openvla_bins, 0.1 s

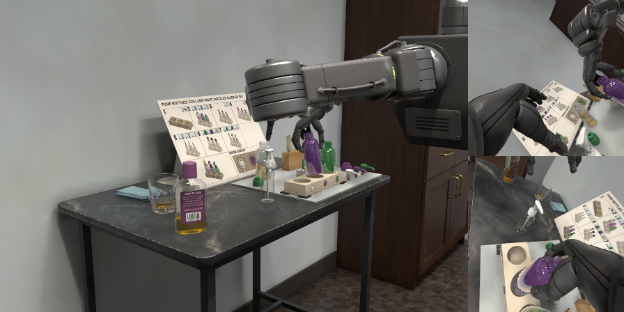R 226 -27 1431, 18 96 20, -98 17 6, 44, tips 13 11 105, 20 67 105, 5 67 105, -9 36 47, -18 35 43. L 85 -86 1292, -7 62 78, 10 78 -62, 80, tips 13 7 104, 18 -86 105, 3 -85 106, -11 -86 103, -24 -86 87. Base. Camera 397, -1 -98 -20

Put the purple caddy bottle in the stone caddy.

128 128 128 128 128 128 92 127 130 128 128 127 128 128 127 128 128 128 128 128 128 128 128 128 128 128 128 128 253 128 128 128 128 128 128 128 128 128 128 128 128 128 128 128 128 128 128
